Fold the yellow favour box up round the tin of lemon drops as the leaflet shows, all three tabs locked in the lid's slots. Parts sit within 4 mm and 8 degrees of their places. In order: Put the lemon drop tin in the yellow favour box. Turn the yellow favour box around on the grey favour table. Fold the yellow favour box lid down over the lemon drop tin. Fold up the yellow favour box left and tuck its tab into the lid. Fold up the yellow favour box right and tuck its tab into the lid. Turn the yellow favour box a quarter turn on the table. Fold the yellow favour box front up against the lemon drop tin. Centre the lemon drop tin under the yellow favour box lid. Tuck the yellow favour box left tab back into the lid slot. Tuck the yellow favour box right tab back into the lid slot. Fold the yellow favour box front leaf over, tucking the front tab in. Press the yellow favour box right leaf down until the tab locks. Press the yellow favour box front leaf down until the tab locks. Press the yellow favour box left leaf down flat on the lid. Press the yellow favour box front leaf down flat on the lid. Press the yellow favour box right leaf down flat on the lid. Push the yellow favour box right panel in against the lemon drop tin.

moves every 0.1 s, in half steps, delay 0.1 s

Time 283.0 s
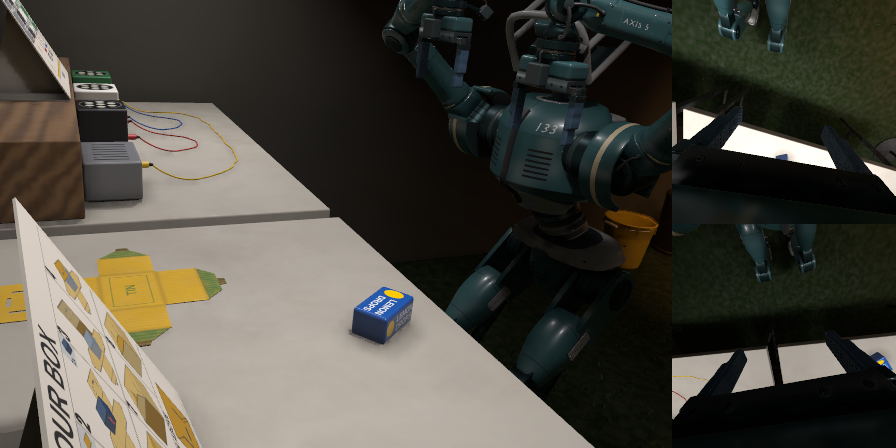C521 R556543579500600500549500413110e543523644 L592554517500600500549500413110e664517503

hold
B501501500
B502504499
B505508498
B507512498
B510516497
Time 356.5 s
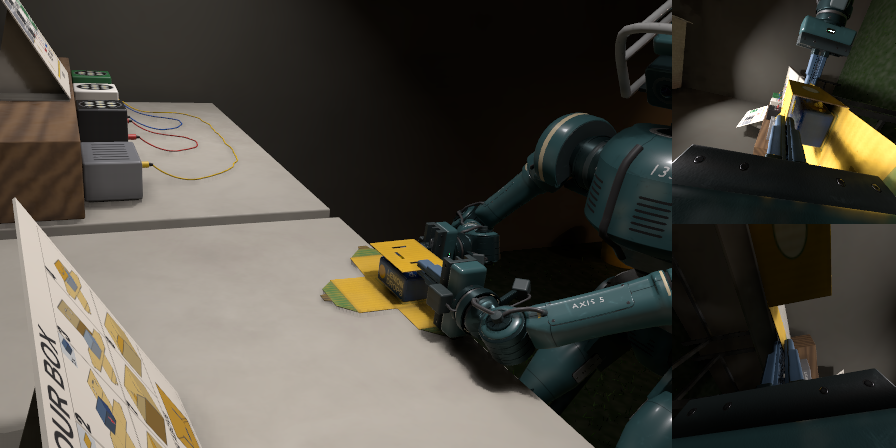C521 R535618519408501461502400494005e597634613 L543603479461500592501600500000e629567414

R501486499523500510500
R500486497528500511500
R501486496529500512500
R501488496529500512500
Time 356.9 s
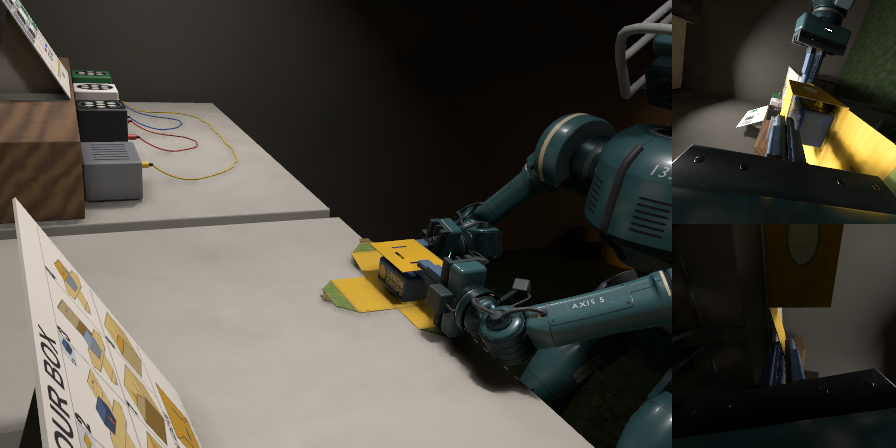C521 R535615518408501461509403477006e596634612 L543603479461500592501600500000e629567414

R502488494528500511500
R500488494528500511500
R499486492526500513500
R498486490526500513500
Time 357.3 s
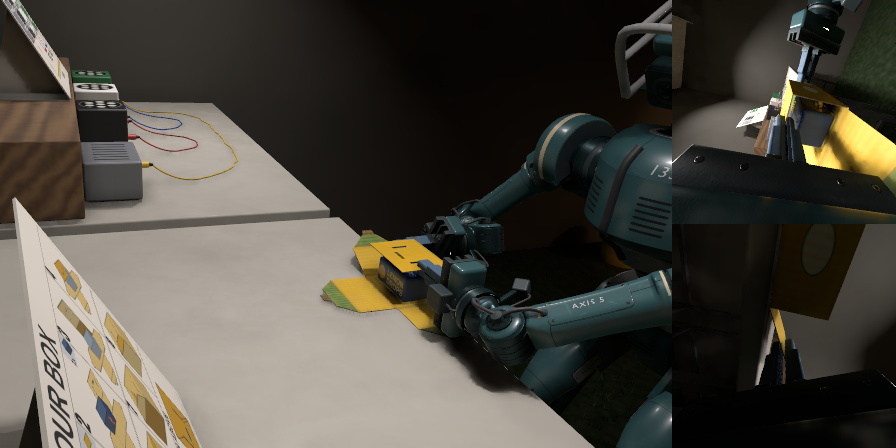C521 R535613517408501461517411458006e593632611 L543603479461500592501600500000e629567414

R496488489528500511500e475484492
R496490489529500512500
R496490489529500512500
R498490487528500511500
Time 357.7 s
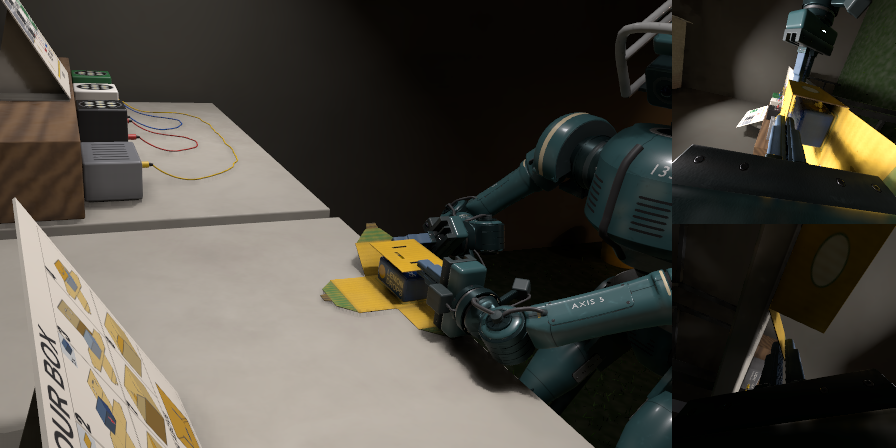C521 R535610515408500461525423441006e588629610 L543603479461500592501600500000e629567414

R498490487528500511500
R499492489528500511500
R499492489525498511500
R501494490522500509500e483488493
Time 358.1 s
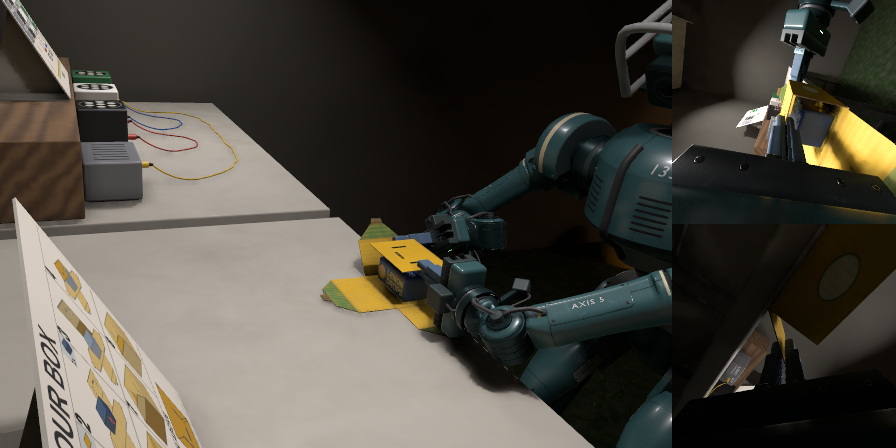C521 R534608513408500461531439427006e585628607 L543603479461500592501600500000e629567414

R504496493517500507500
R502496494513500506500
R503498497507500504500
hold
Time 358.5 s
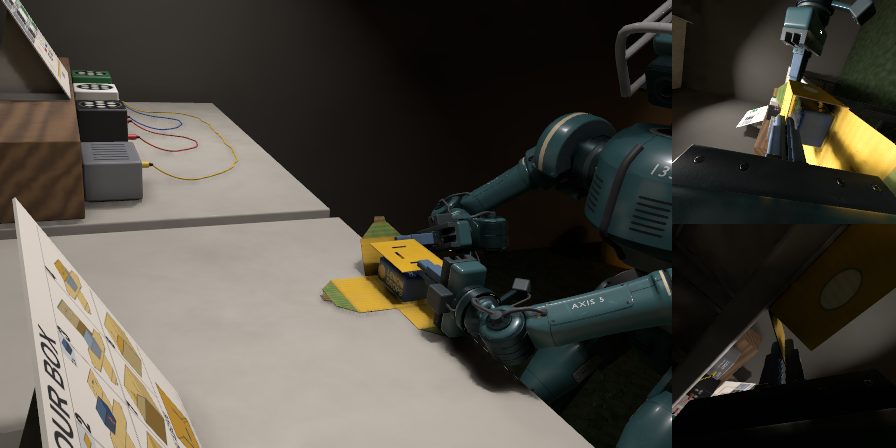C521 R535607511408500461534450420006e582626606 L543603479461500592501600500000e629567414

hold
hold
R497498500500500500503
R495496503499500499506
R490490505497500497500
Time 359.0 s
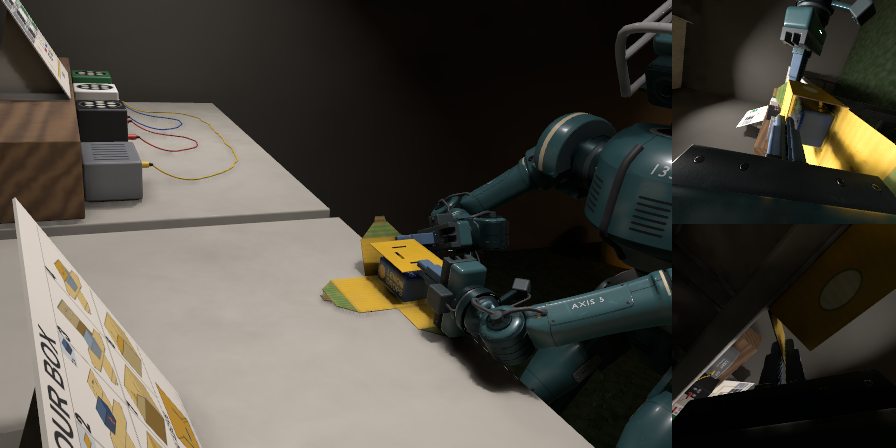C521 R535607511408500461534450420012e582626606 L543603479461500592501600500000e629567414

R486486506494500498508
R481484510493500496500
R477486511493500496507
R475484513490500496500
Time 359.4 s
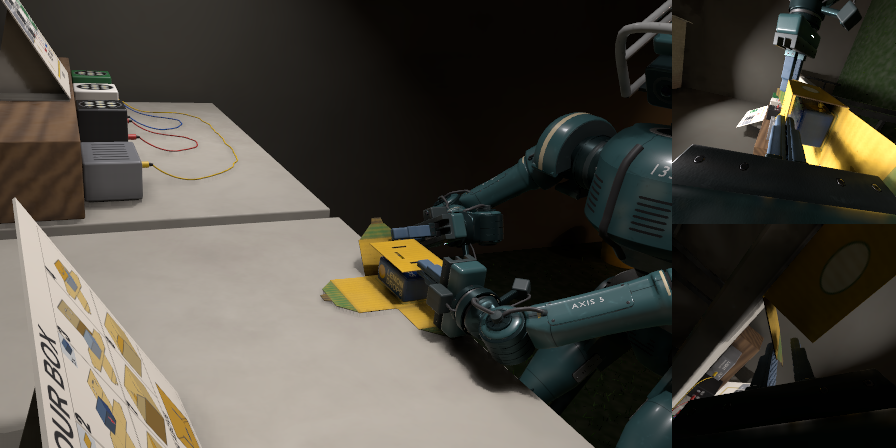C521 R531604513408501461532446423024e581625607 L543603479461500592501600500000e629567414

R475484513490500496507
R474486514490500496500
R475486513490500496504
R479490511493500496500
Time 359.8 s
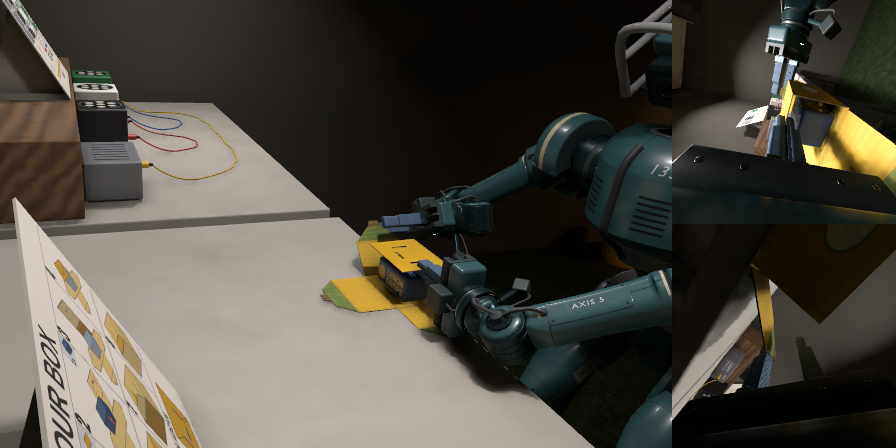C521 R526601516408500461531439427038e581623609 L543603479461500592501600500000e629567414

R482490511494500498500e492486512
R485494508
R490496505499500499500
hold
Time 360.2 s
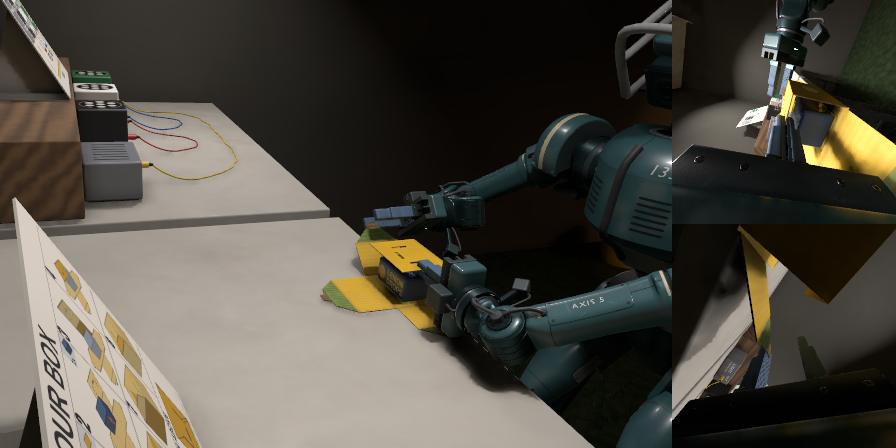C521 R523599518408500461530436429038e579620611 L543603479461500592501600500000e629568414

R499500501499500499505
hold
hold
R500500500501500501497
hold
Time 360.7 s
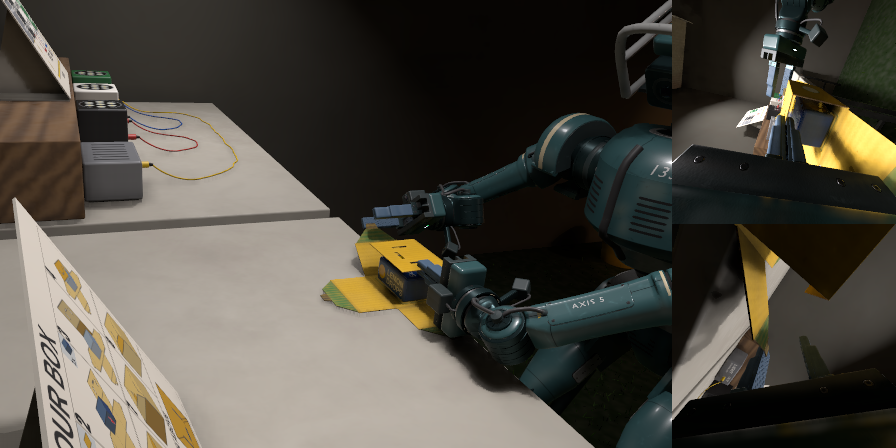C521 R523599518408501461529436429043e579620611 L543603479461500592501600500000e629567414

hold
hold
R501500499500500500497
hold
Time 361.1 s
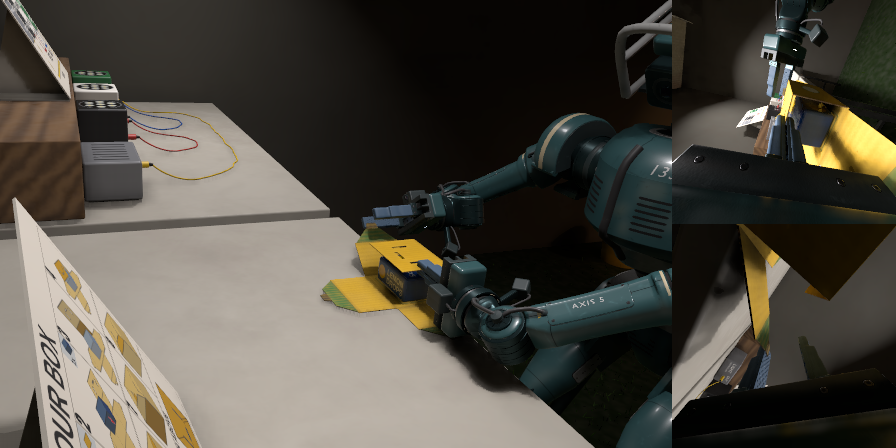C521 R523599518408500461530436429040e579620611 L543603479461500592501600500000e629567414

R501496499501500501497
R500494500504500501500
R500494497504500501497
R500494497506500502500
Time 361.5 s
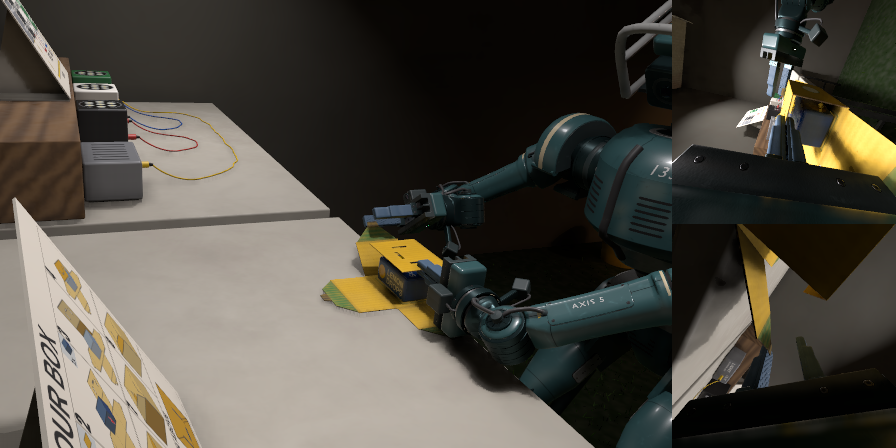C521 R523598518408500461530438428031e579620611 L543603479461500592501600500000e629567414

R501496496506500502497
R503496497
R503498497503500503497
hold
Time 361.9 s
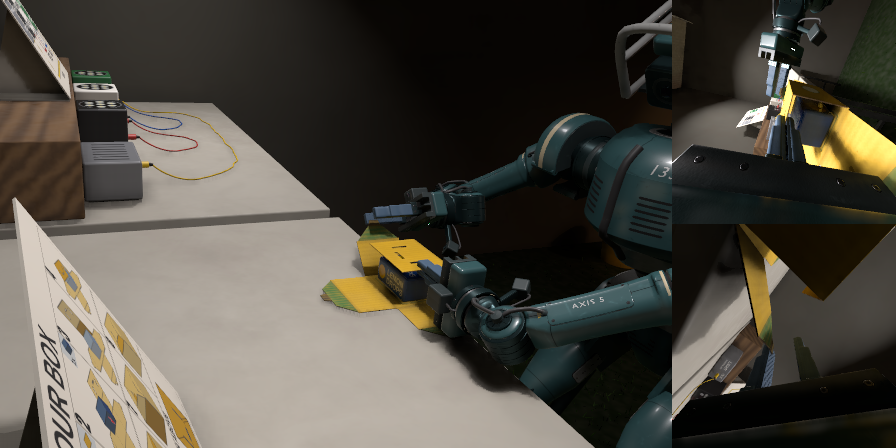C521 R523597517408500461531440426028e578619610 L543603479461500592501600500000e629567414

R500500500501500501497
hold
R500500500500500500497
hold
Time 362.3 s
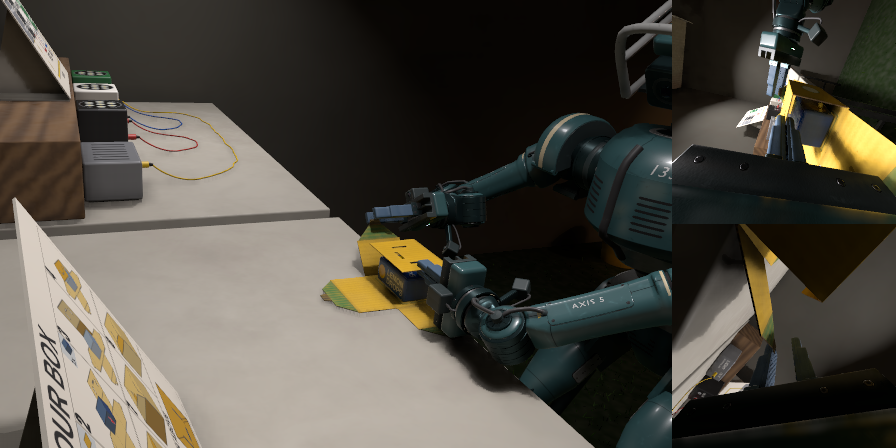C521 R523597517408500461532442425019e578619610 L543603479461500592501600500000e629567414

R500500500500500500497
hold
R500502500500500500497
hold
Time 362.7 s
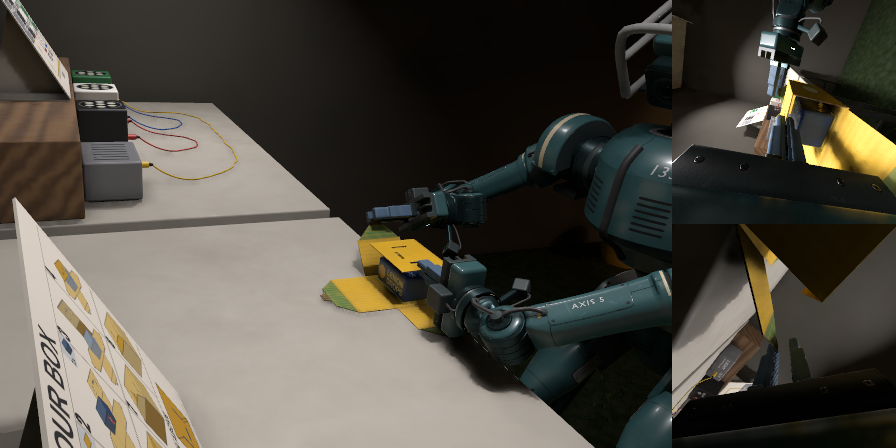C521 R523597517408500461532442425013e578619610 L543603479461500592501600500000e629567414

R499500499500500500497
hold
R500500500500500500497
hold
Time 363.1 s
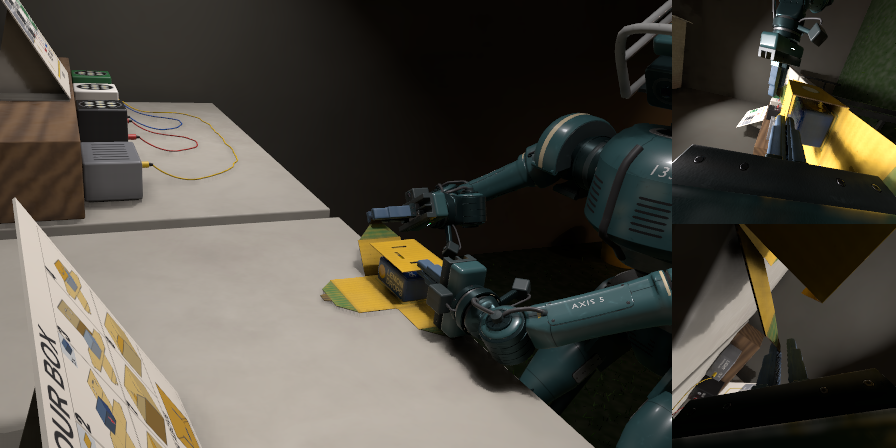C521 R523597517408500461532442425011e578619610 L543603479461500592501600500000e629567414

R500500500499500499497
hold
hold
hold
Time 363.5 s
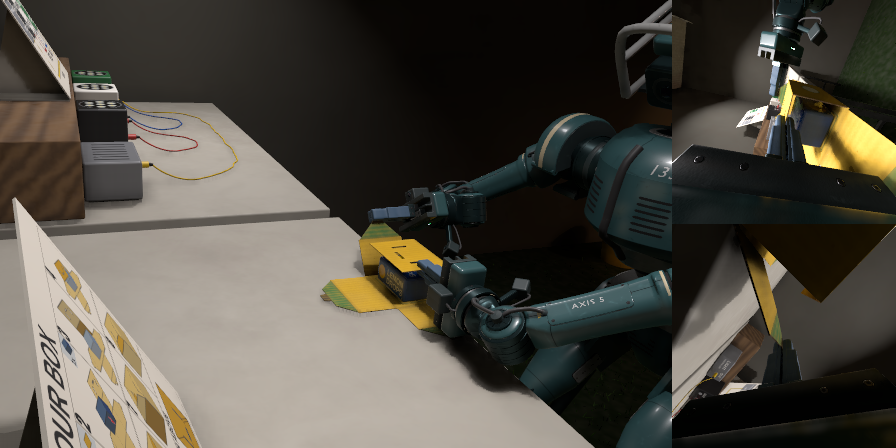C521 R523597517408500461531441426001e578620610 L543603479461500592501600500000e629567414

hold
hold
R499500501504500501500
R497498500509500502500
R500498497514500505500
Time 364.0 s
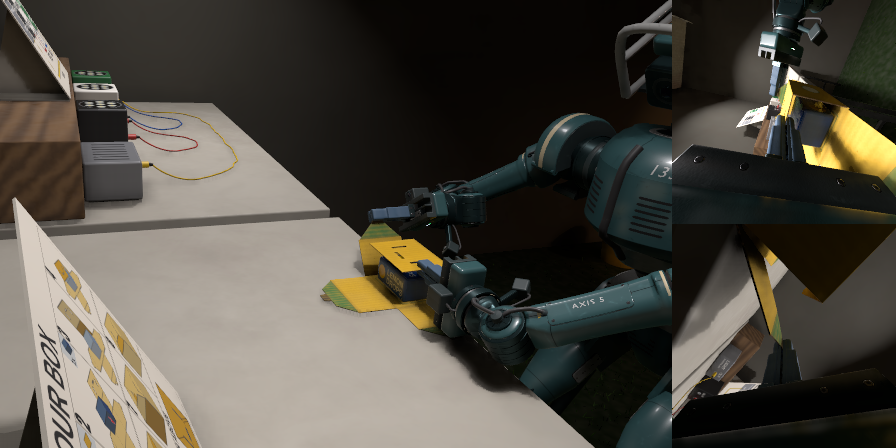C521 R523597517408500461532443424000e578619610 L543603479460500592501600500000e629567414

R501496496517500507500
R501496496525500511500
R502496494532500512500e486478501
R502496494533500514500
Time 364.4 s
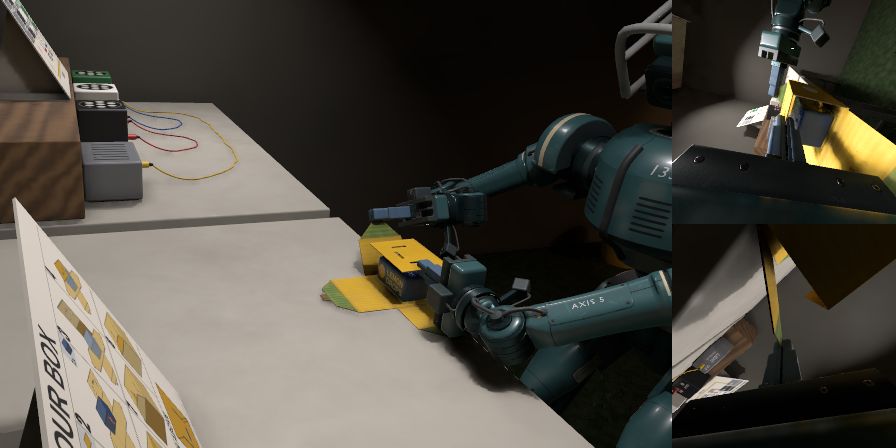C521 R524597516408500461535457417000e577618610 L543603480460500592501600500000e629568414

R502496494533500514500
R502498494533500514500
R501498493535500515500
R501498493536500513500
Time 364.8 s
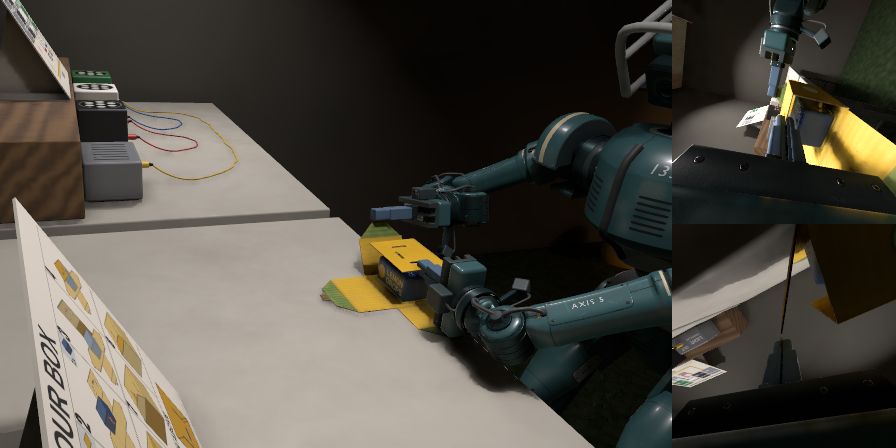C521 R524596515408499461539481410000e574614609 L543603480460500592501600501000e629567414

R501498493536500513500e483480495
R502498491535500515500
R502500491533500514500
R502500491533500514500
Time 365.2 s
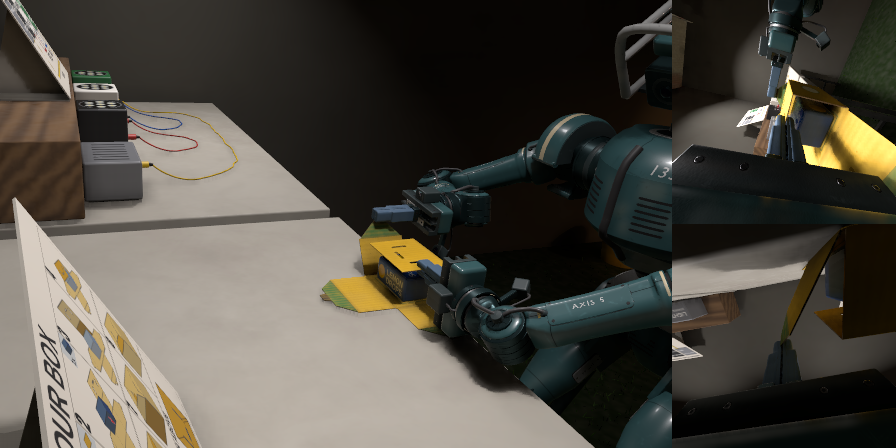C521 R525595513408499461539509408000e571611609 L543603480460500592501600501000e629568414

R504500493535500515500
R504500493535502515500
R504500493533502514500e487480491
R504500493533500514500
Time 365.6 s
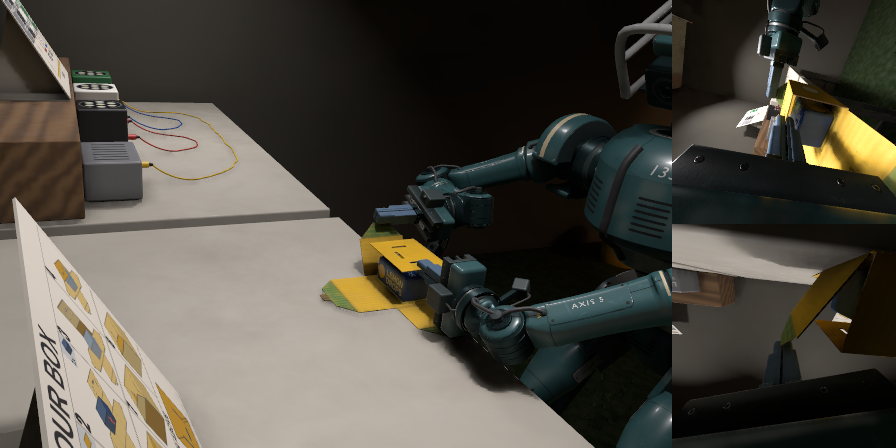C521 R525595512408499461536535414000e569608607 L543603480461500592501600500000e629568414

R502500494536500513500
R502502494536500513500
R501502493535500515500
R501504493533500514500
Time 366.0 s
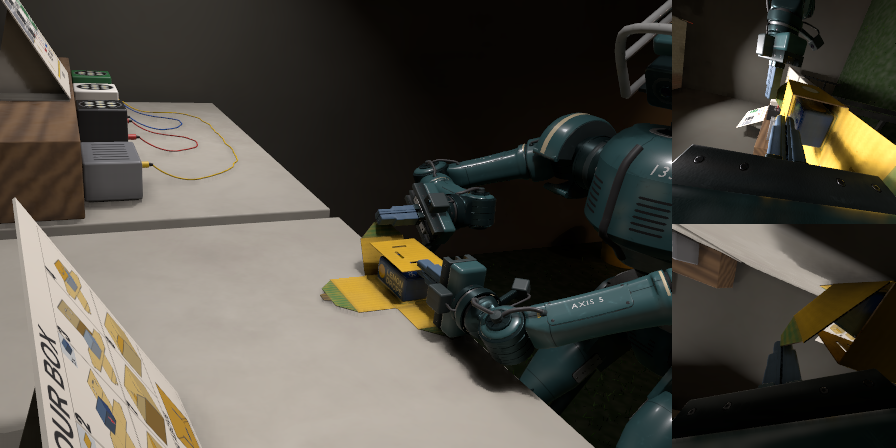C521 R526595510408499460531562428000e567604606 L543603480461500592501600500000e629568415

R501502493532500512500
R501502496528502511500
R501504496522502509500
R500504497516500506500e494488495
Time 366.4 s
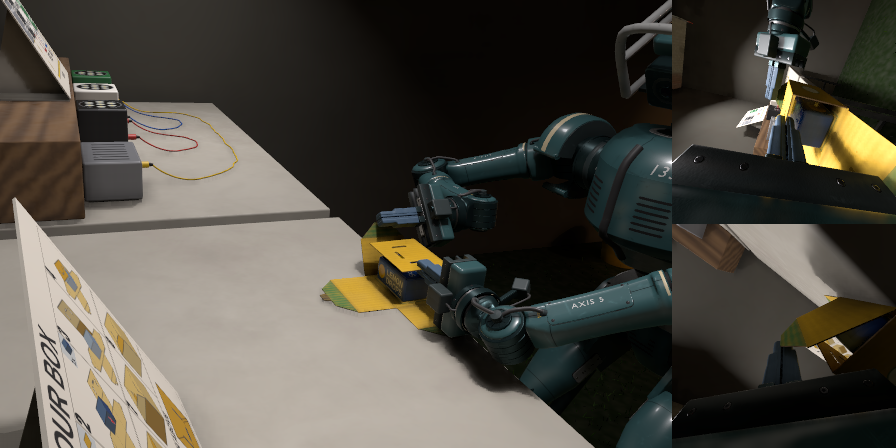C521 R527596509408499461525576441000e566602605 L543603480461500592501600500000e629568414

R500504497510500504500
R499502499
hold
R499502499
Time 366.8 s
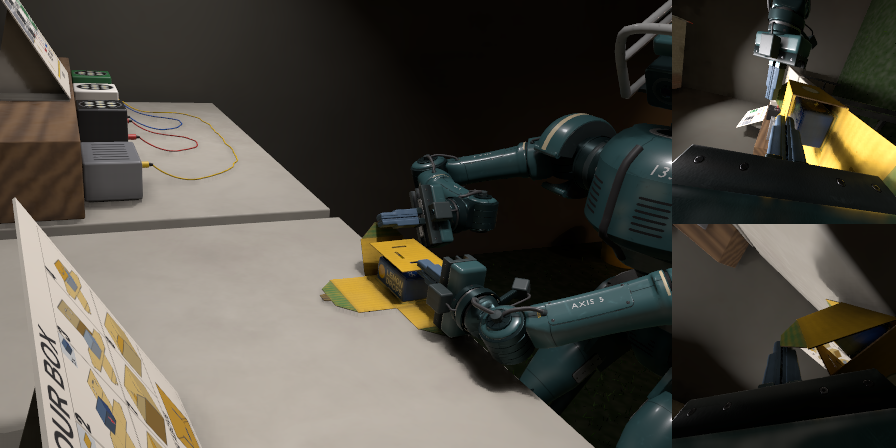C521 R527596509408499461523581445000e565601604 L543603480461500592501600500000e629568414

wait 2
R499502499503500500500
R500502497504500501500
R500504497510500504500
R500504497514500505500
R501506496520500507500
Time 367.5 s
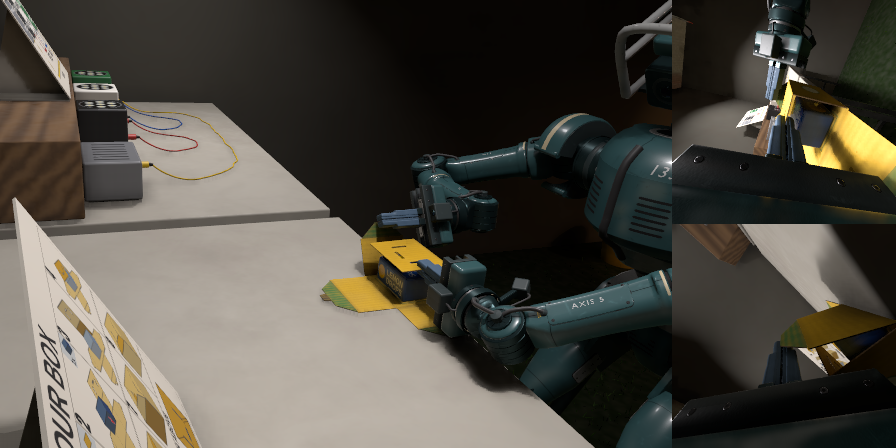C521 R527596509408499460521584450000e565600604 L543603480461500592501600500000e629568414

R503506497523502510500
R503506497525502511500
R503506497526500510500
R504504496526500510500
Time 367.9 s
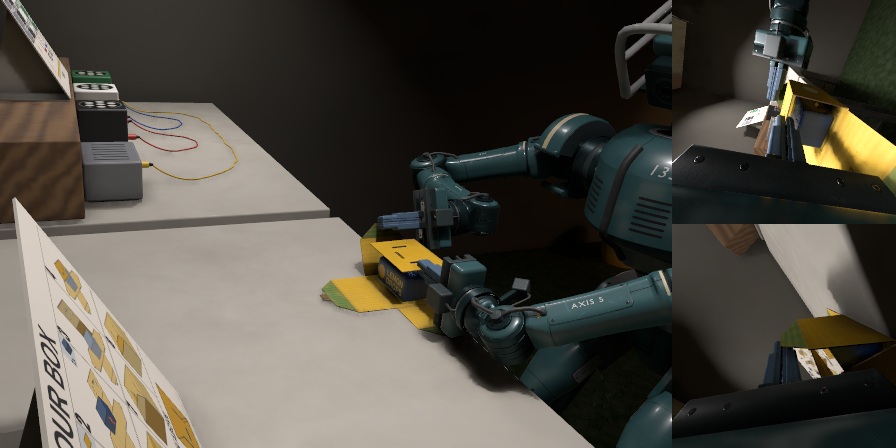C521 R527597508408499461514593466000e564599603 L543603480461500592501600500000e629568415

R502504494526500510500
R501504496528500511500e494484495
R501506499528500511500
R501506499525500511500
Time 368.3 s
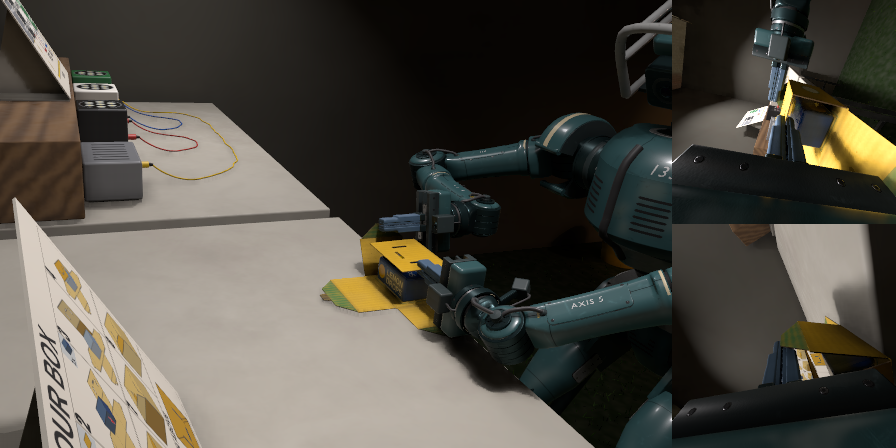C521 R528598507408500461506599485000e563596602 L543603480461500592501600500000e629567415

R500506497525500511500
R500504497526500510500
R499504499526500510500
R499504499528500511500
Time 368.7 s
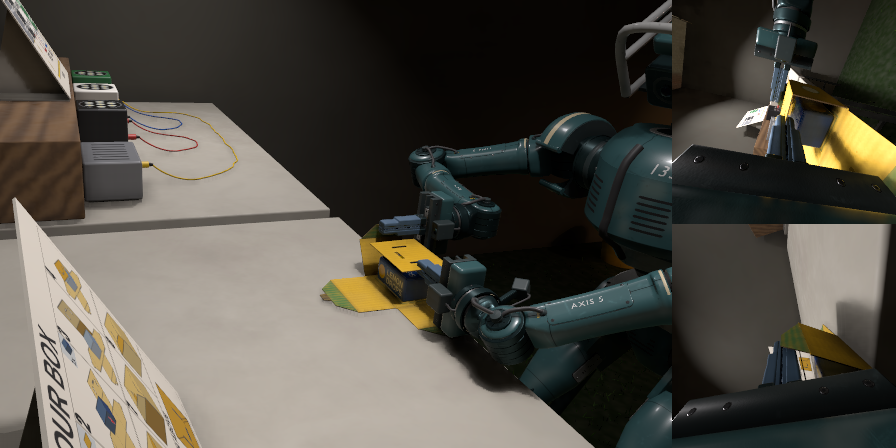C521 R528598507408500461499600501000e562595602 L543603480461500592501600500000e629567415

R497504500526500513500e494482498
R499502501525500511500
R499502501523500510500
R500502500522500509500
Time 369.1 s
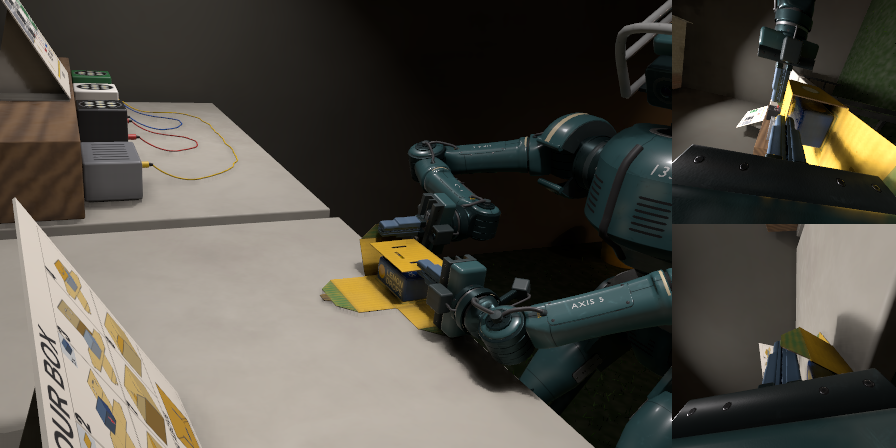C521 R528599507408500460490597522000e561591601 L543603480461500592501600500000e629567414

R500502500517500507500
R499502499512500505500
R499500499507500504500
hold
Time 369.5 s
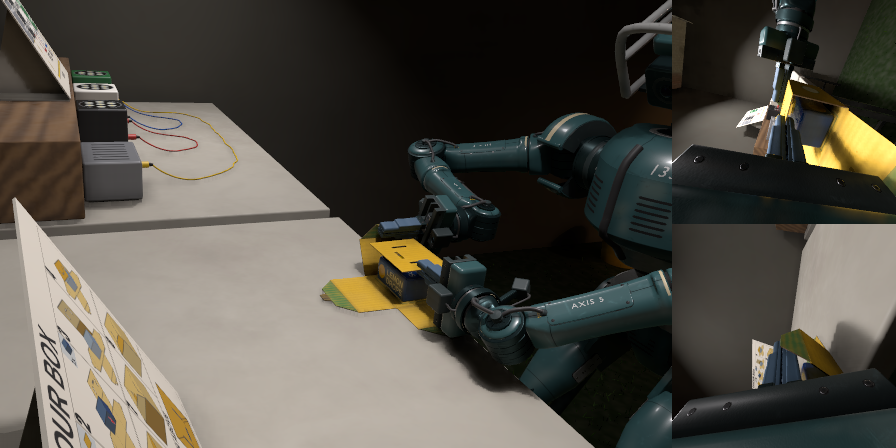C521 R528600507408500460486594531000e561590601 L543603480460500592501600500000e629567414

hold
R499500501497502497500
R499500501493502496500
R499500501487500494500
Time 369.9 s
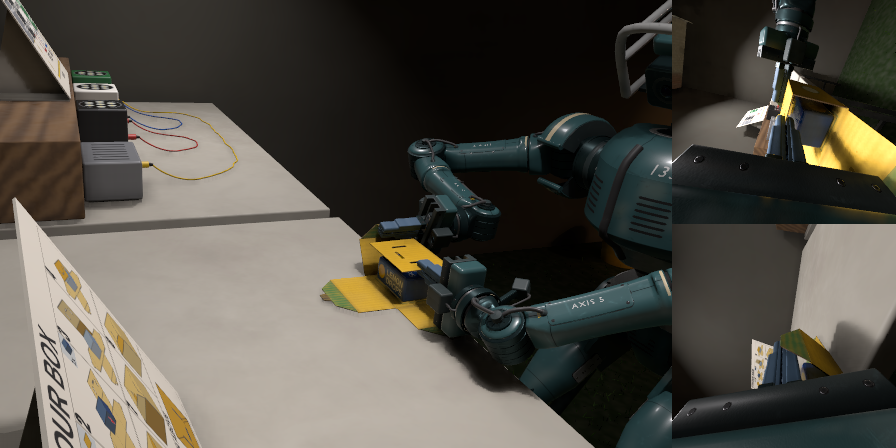C521 R528599507408500460487595530000e561590601 L543603480461500592501600500000e629567414

R499498501483500493500
R499498504477500490500
R498500506471500488500
R498502509468500488500
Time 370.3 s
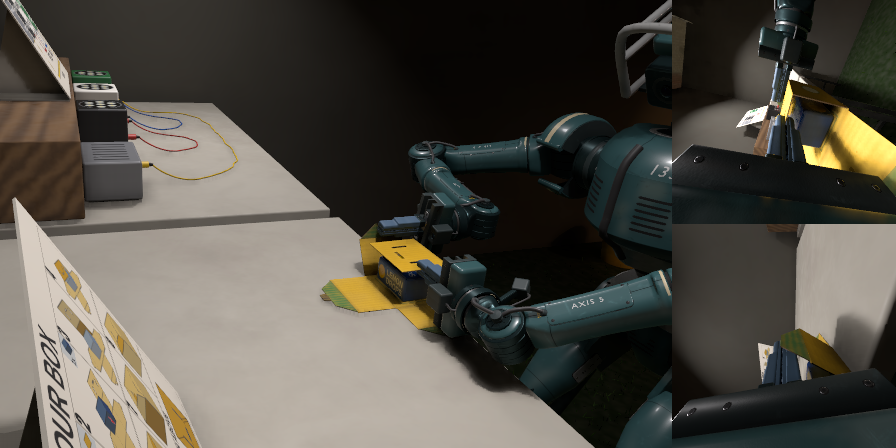C521 R527599508408500460494599513000e562593603 L543603480461500592501600500000e629567414

R498502509469500486500e505508510
R496502510469500486500
R496502510469500486500
R495504509469500486500
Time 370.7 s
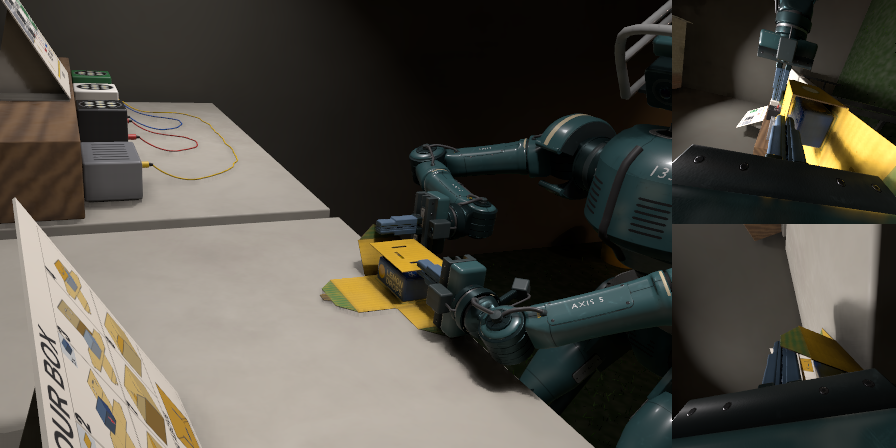C521 R526599510408499460502600493000e563594605 L543603480461500592501600500000e629568414

R495504509469500486500
R495502509469500486500
R495502509469500486500
R496502507469500486500
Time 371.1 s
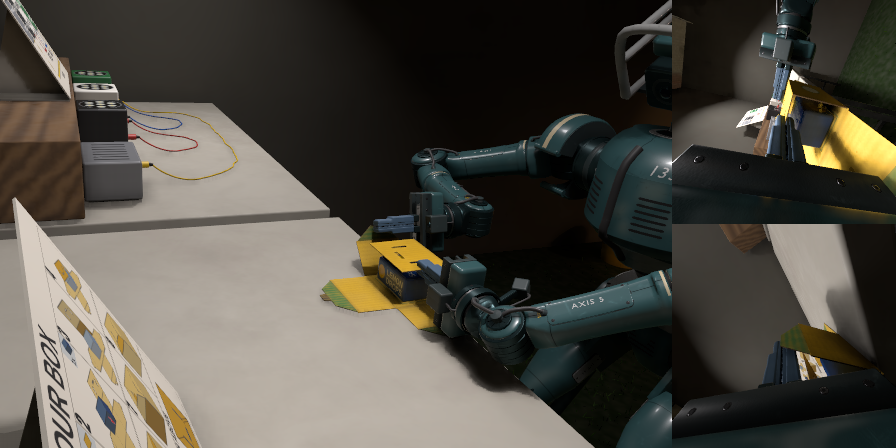C521 R525600512408500460513594469000e565598608 L543603480461500592501600500000e629568414

R495504509469500486500e508506509
R496504507472500489500
R496502507477500490500
R498502506485500492500
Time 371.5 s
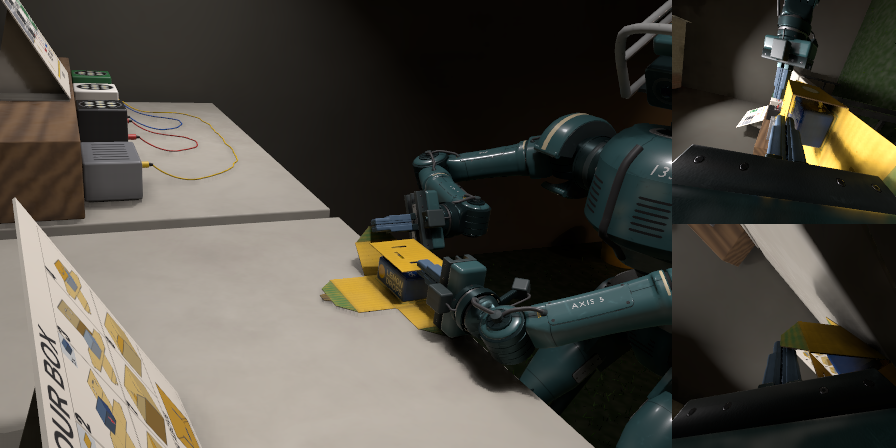C521 R525600513408499460520586452000e566599609 L543603480460500592501600500000e629568414

R499500504491500495509
hold
hold
hold
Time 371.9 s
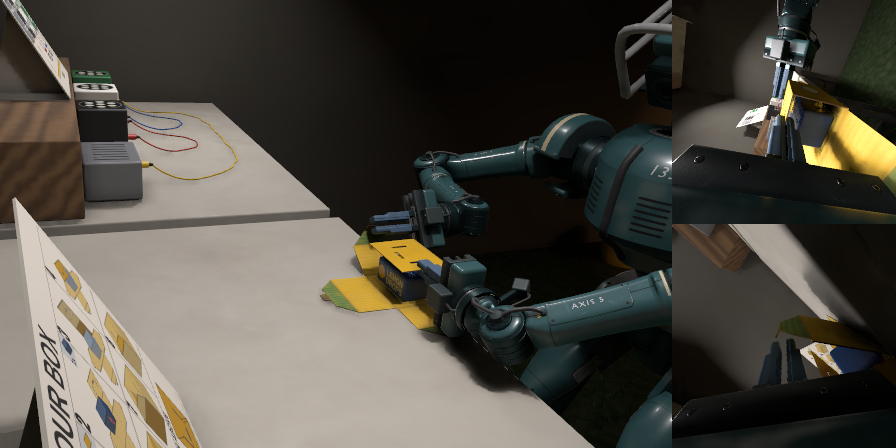C521 R524600514408500460523582448009e567600611 L543603480461500592501600500000e629568414

hold
hold
R500498500503500503500
R500496500507500504503
R499494501516500506503
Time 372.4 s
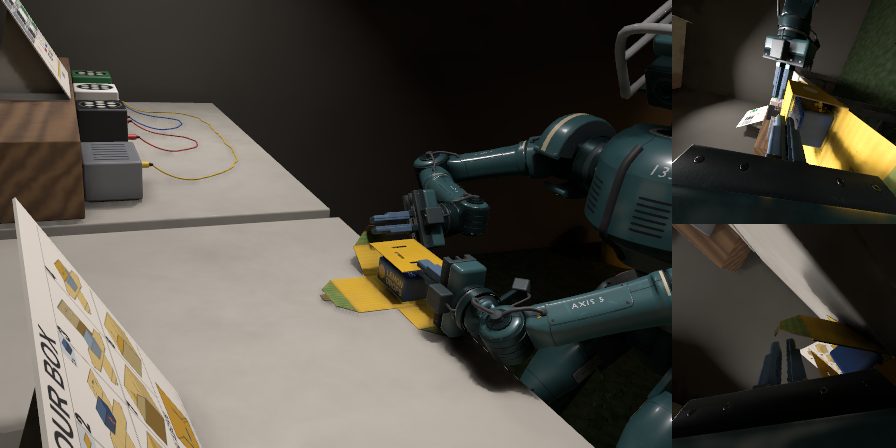C521 R524600514408500460522583448009e567600610 L543603480461500592501600500000e629568414

R497494503523502510497
R496492504529502512497
R497492503533500514497
R498490506535500515500e495474506
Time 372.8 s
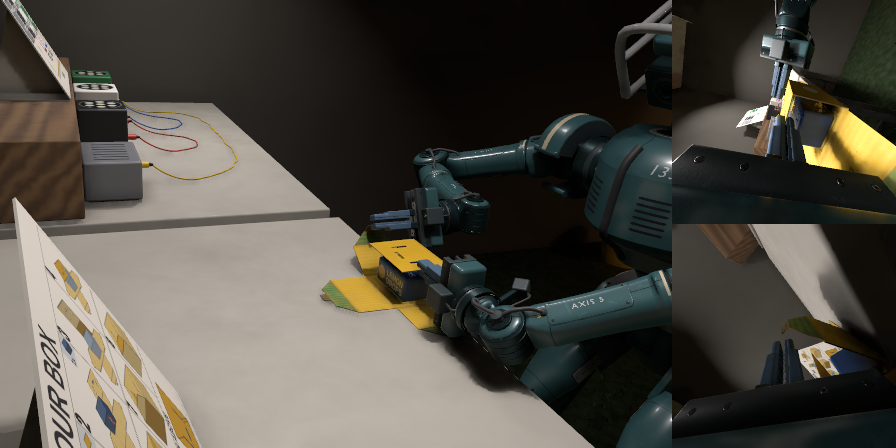C521 R524599515408500461515592464008e566597611 L543603480461500592501600500000e629568414

R498492506535500515500
R495492506535500515500
R496496504536500516497
R498498506536500516500
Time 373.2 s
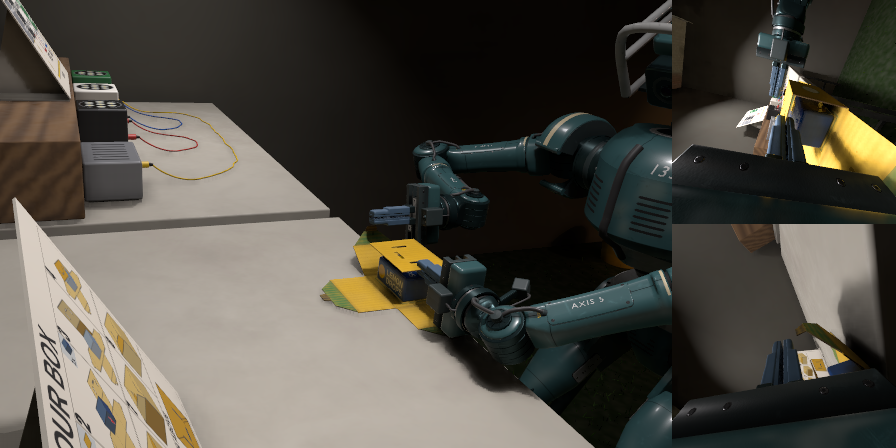C521 R523597516408500461505599489000e565592612 L543603480461500592501600500000e629567414

R496500507535500515500
R496500510535500515500
R495502512535500515500e501478511
R495504512535500515500
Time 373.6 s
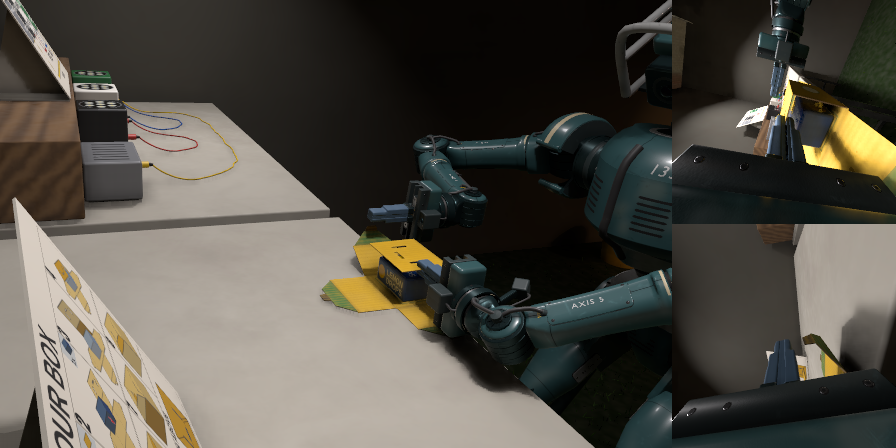C521 R523597518408499461493599515000e566589614 L543603480461500592501600500000e629567414

R494504513535500515500
R492506515535500515500
R492504515535500515500
R495504512535500515500
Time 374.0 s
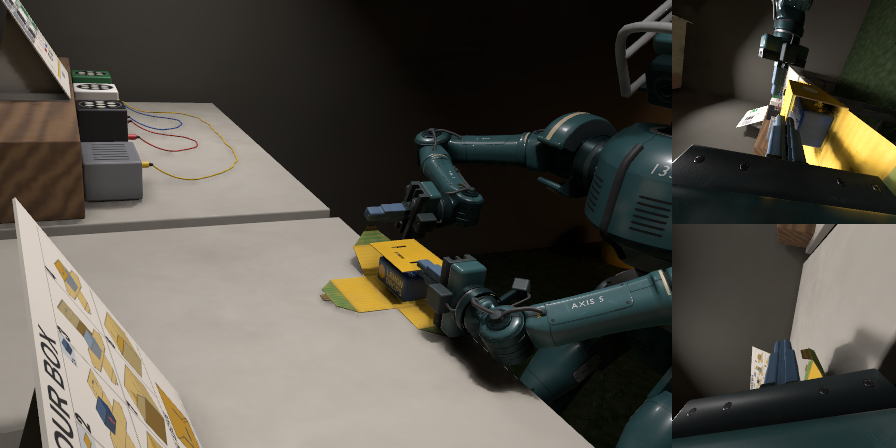C521 R522597520408499461484592536000e566587616 L543603480461500592501600500000e629567415

R496504510535500515500
R499506504535500515500
R500510500533500514500
R502514494526500510500e492492491
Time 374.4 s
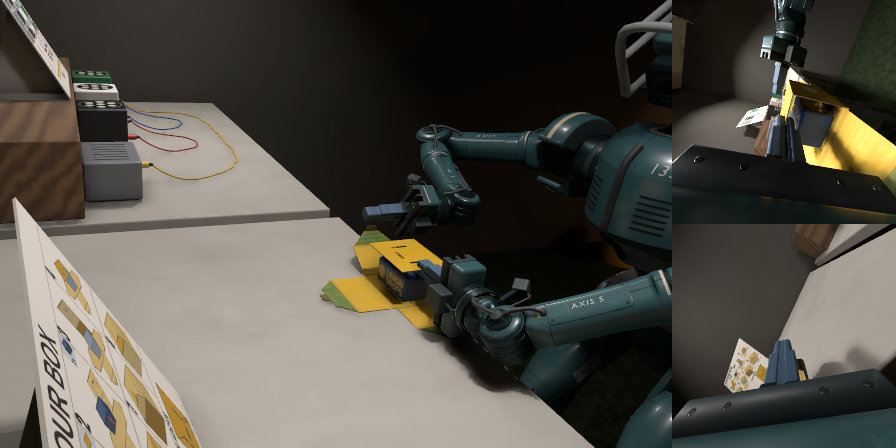C521 R521598522408499460475578558000e567585617 L543603480461500592501600500000e629567415

R502516491517500507500
R500518497510500504500
R496520504
R495522509499500499500
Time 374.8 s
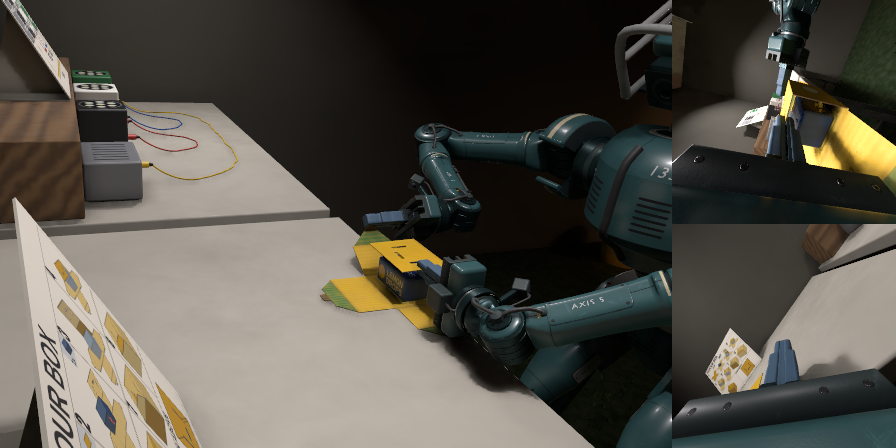C521 R521601521408500460470567568000e566584615 L543603480461500592501600500000e629568414

R495524509496500499500
R496524507496500499500
R498524506496500499500
R498524506497500497500
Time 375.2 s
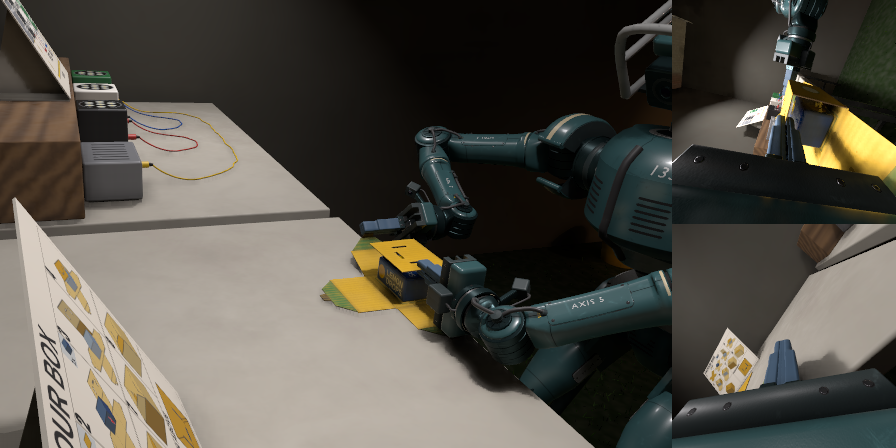C521 R520606523408500460471568567000e566586617 L543603480461500592501600500000e629568414

R499526504497500497500
R499522504500500500500
R500520503501500501500
R500512503504500501500
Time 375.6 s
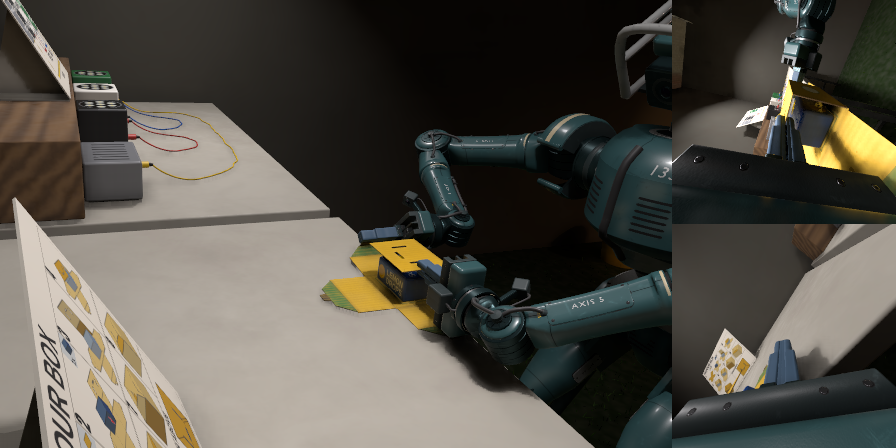C521 R520611524408500460471570566000e567589617 L543603480461500592501600500000e629568414

R500508500
hold
hold
hold
